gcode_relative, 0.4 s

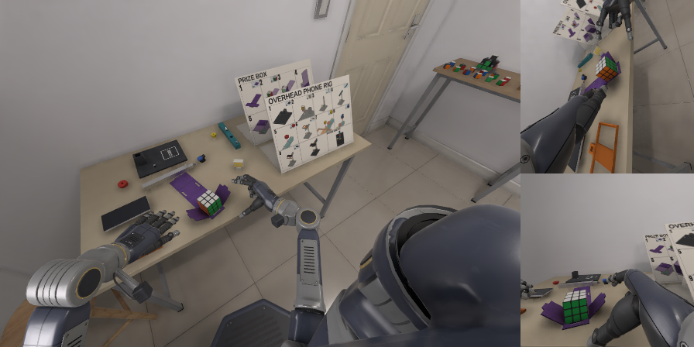R 466 -94 67, 42 73 -54, 85 -12 51, 96, tips 16 -12 123, 24 106 124, 7 106 126, -10 40 66, -21 39 60. L 395 183 56, 18 19 -97, -74 67 -1, 30, tips 55 -104 74, 27 -144 97, 4 -154 102, -18 -145 97, -40 -123 85. Base. Camera 104 -28 604, 61 -24 -75, -36 -93 0

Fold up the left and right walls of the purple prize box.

T1 G91 G1 X-7.3 Y7.6 Z-9.7 A5.1 B10.5 C-10.4 S96.0
T2 G91 G1 X-1.7 Y2.8 Z-5.0 A4.7 B3.6 C-0.6 S29.6
